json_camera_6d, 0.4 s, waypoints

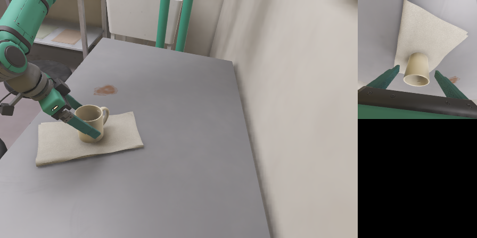R -280 4 724, 33 45 83, -58 -60 56, 121. Camera 583, 16 -75 -64
{"arm": {"position": [-0.280, 0.004, 0.724], "rotation": [-0.746, 0.663, -0.063, -0.577, -0.597, 0.558], "gripper": 0.121}}

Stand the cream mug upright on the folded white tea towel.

{"arm": {"position": [-0.310, -0.037, 0.650], "rotation": [-0.747, 0.662, -0.063, -0.577, -0.598, 0.557], "gripper": 0.128}}
